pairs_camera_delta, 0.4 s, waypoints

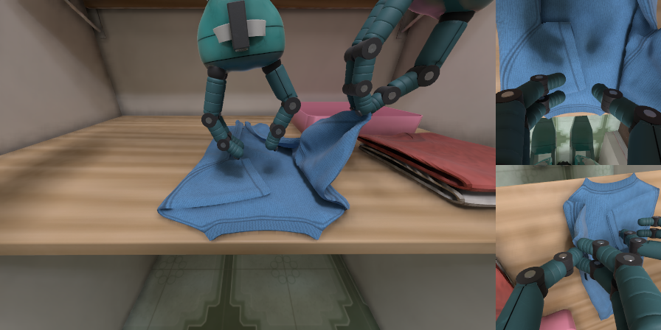R 138 -74 194, -31 84 44, -95 -31 -8, 0, tips 0 -4 146, 12 7 148, -12 3 146. L 8 -31 230, 14 88 46, 99 -12 -6, 29, tips 0 24 145, 12 -22 147, -12 -23 147. Base. Head 2 28. Camera 951, 0 -88 -47

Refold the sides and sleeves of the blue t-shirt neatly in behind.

R: position x=-3 y=+0 z=+1 rotation rx=+0.0 ry=+0.9 rz=-1.6 thumb thumb_x=+0 thumb_y=+8 thumb_z=-4 index index_x=+0 index_y=-8 index_z=-4 middle middle_x=+0 middle_y=-3 middle_z=-1 | L: position x=-4 y=+9 z=+2 rotation rx=+0.0 ry=-0.9 rz=+1.6 grip=+4 thumb thumb_x=+0 thumb_y=+2 thumb_z=+0 index index_x=+0 index_y=-2 index_z=+0 middle middle_x=+0 middle_y=-2 middle_z=+0 | head pan=-0.1 tilt=+0.0
